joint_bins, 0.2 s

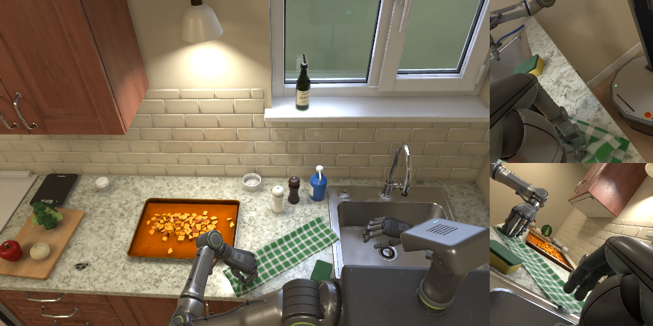R joints 17 3 95 75 -82 -66, 562 -24 985, 10 62 -78, 12 77 63, 40, tips 18 26 148, 25 84 149, 5 84 149, -15 85 145, -33 88 130. L joints 0 52 100 92 -93 -84, 400 463 930, -1 -5 -100, 9 99 -5, 0, tips 16 -46 149, 26 -60 149, 5 -57 148, -15 -58 145, -33 -60 130. Torso joints 875. Camera -384 311 2292, 73 11 -68, 9 -99 -7

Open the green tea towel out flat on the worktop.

123 129 137 126 129 133 90 128 128 128 128 128 128 128 128 128 128 128 128 128 128 128 128 128 128 128 128 128 0 128 128 128 128 128 128 128 128 128 128 128 128 128 128 128 128
